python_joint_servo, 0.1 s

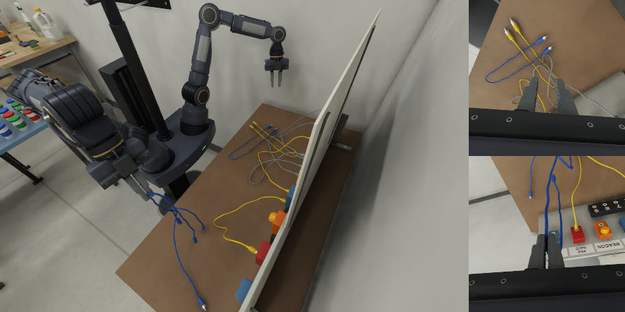R joints -33 -6 -33 81 -26 79 4, 424 -376 1238, 40 -6 -91, 16 99 0, 3. L joints 80 12 49 87 -9 74 -88, 379 463 1058, 17 -25 -95, 83 55 0, 25. Torso joints 513. Base. Camera 753 -469 1652, -39 53 -76, 85 53 -6
right.servo_j([-0.583, -0.108, -0.574, 1.420, -0.450, 1.375, 0.076])
right.gripper.move(0.003)
left.servo_j([1.390, 0.212, 0.858, 1.519, -0.158, 1.292, -1.543])
left.gripper.move(0.025)
torso.move(0.513)
base.move(0.000, 0.000, 0.000)

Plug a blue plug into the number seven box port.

right.servo_j([-0.564, -0.121, -0.586, 1.491, -0.455, 1.310, 0.075])
right.gripper.move(0.000)
